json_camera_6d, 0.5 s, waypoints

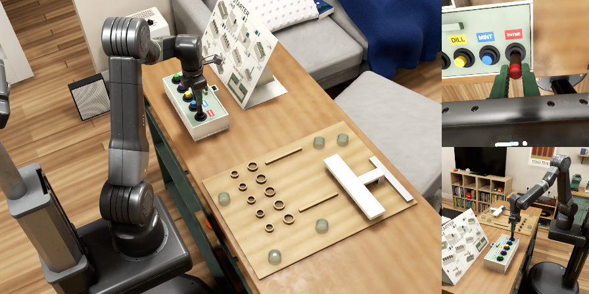R -79 -164 1849, 8 66 75, 42 66 -63, 18. Base. Camera 1432, -8 -66 -75
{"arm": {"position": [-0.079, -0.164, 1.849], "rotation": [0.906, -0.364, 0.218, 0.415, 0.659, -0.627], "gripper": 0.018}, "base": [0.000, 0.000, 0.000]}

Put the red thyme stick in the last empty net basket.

{"arm": {"position": [-0.077, -0.152, 1.862], "rotation": [0.901, -0.374, 0.221, 0.426, 0.659, -0.620], "gripper": 0.000}, "base": [0.000, 0.000, 0.000]}
